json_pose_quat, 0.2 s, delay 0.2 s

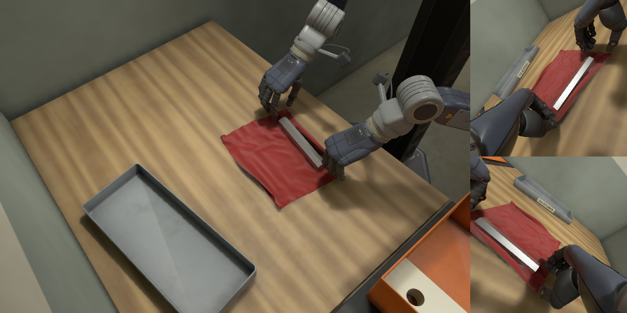R 456 -79 856, 5 0 -100, 100 -4 5, 34, tips 14 21 123, 22 72 127, 3 70 126, -13 69 122, -28 72 110. L 477 138 857, -1 1 -100, -87 50 1, 0, tips 16 -40 125, 22 -52 126, 5 -50 126, -13 -47 122, -28 -48 110. Base. Camera 927 405 1574, -32 -49 -81, -80 60 -5
{"right": {"position": [0.456, -0.079, 0.856], "rotation": [0.017, 0.721, 0.693, 0.015], "gripper": 0.034, "thumb": [0.014, 0.021, 0.123], "index": [0.022, 0.072, 0.127], "middle": [0.003, 0.070, 0.126], "ring": [-0.013, 0.069, 0.122], "little": [-0.028, 0.072, 0.110]}, "left": {"position": [0.477, 0.138, 0.857], "rotation": [0.002, 0.500, -0.866, -0.005], "gripper": 0.000, "thumb": [0.016, -0.040, 0.125], "index": [0.022, -0.052, 0.126], "middle": [0.005, -0.050, 0.126], "ring": [-0.013, -0.047, 0.122], "little": [-0.028, -0.048, 0.110]}, "base": [0.000, 0.000, 0.000]}

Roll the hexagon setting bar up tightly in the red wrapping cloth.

{"right": {"position": [0.459, -0.078, 0.854], "rotation": [0.026, 0.753, 0.657, 0.021], "gripper": 0.036, "thumb": [0.014, 0.021, 0.124], "index": [0.022, 0.073, 0.126], "middle": [0.003, 0.072, 0.126], "ring": [-0.013, 0.071, 0.122], "little": [-0.027, 0.074, 0.110]}, "left": {"thumb": [0.020, -0.076, 0.106], "index": [0.019, -0.030, 0.116], "middle": [0.005, -0.040, 0.121]}}
